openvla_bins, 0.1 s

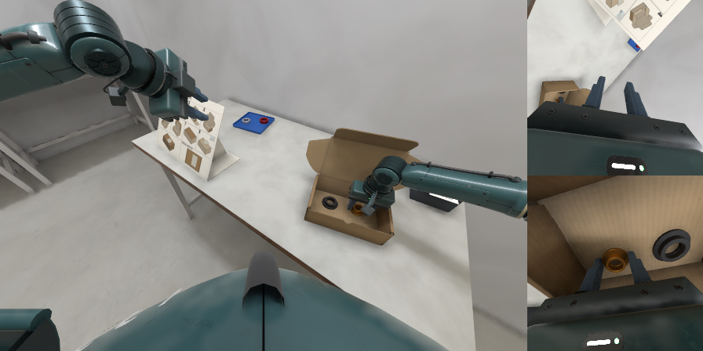R 328 115 607, 5 61 79, -93 -26 26, 45. L -147 -162 419, 30 2 95, -4 -100 3, 35. Base. Head 0 45. Camera 530, 0 -71 -71

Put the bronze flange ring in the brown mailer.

127 123 123 128 128 128 126 128 128 128 128 128 128 82 128 128 128 128 128
